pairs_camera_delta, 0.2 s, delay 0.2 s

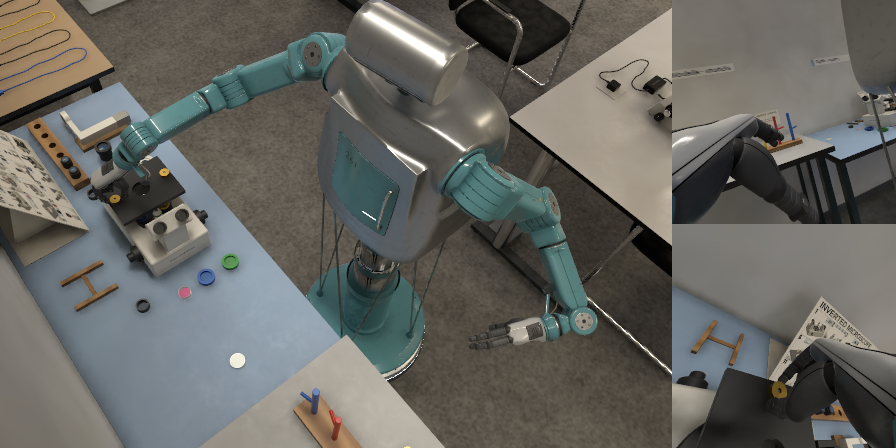R -585 -67 1548, -7 54 84, -97 16 -19, 15, tips 15 26 125, 15 66 126, 6 45 69. L 360 268 1428, -76 22 61, 60 -13 79, 96, tips 15 12 123, 21 -106 124, 4 -106 125. Base. Camera 1471, 6 -54 -84

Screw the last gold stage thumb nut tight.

R: position x=+0 y=+0 z=+0 grip=-7 thumb thumb_x=-16 thumb_y=+6 thumb_z=+0 index index_x=+16 index_y=-6 index_z=+0 middle middle_x=+0 middle_y=+0 middle_z=-1 | base forward=+0 left=+0 turn_left=+0.0
